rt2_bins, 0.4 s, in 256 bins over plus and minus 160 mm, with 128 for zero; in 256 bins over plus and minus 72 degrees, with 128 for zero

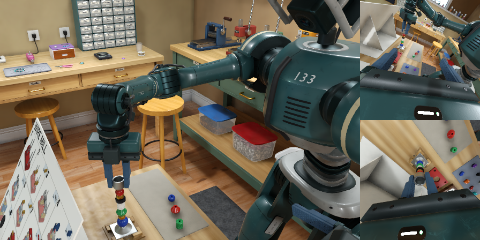R 536 -10 156, 0 0 -100, -95 33 0, 27. L 338 314 246, 24 -96 -17, -95 -27 17, 110. Base. Camera 597 636 630, -28 -85 -44, -95 31 0

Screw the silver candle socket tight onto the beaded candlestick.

0 129 128 128 128 128 190 158 128 128 128 128 128 128 0 128 128 128
